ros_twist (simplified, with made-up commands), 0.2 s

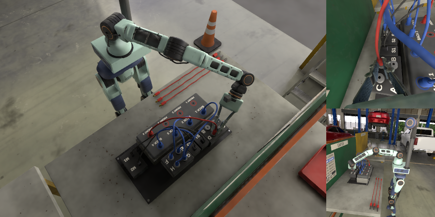R 693 115 163, 22 -71 -67, -95 -30 1, 16. Base. Camera 881 -370 1161, -39 31 -87, 63 78 -1

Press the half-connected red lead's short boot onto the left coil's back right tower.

twist: {linear: {x: -0.004, y: -0.002, z: -0.015}, angular: {x: 0.01, y: 0.01, z: 0.00}}
gripper: {position: 0.031}
cmd_vel: {linear: {x: 0.000, y: 0.000}, angular: {z: 0.00}}
